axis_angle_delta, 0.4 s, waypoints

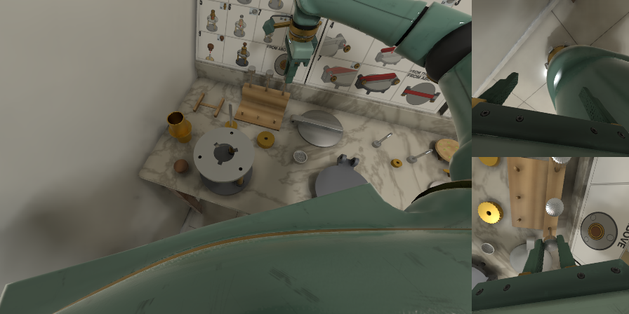R 546 -300 959, 0 0 -100, 97 -24 0, 24. L 118 235 468, 0 0 -100, 0 -100 0, 110. Base. Head -15 64. Camera 126 -16 1352, 42 -11 -90, -26 -97 0

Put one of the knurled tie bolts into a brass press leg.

right position: -0.4 0.5 8.4; gripper: 1.6
left position: 0.0 0.0 0.0
base: 0.0 0.0 0.0
head: 0.0 -0.1
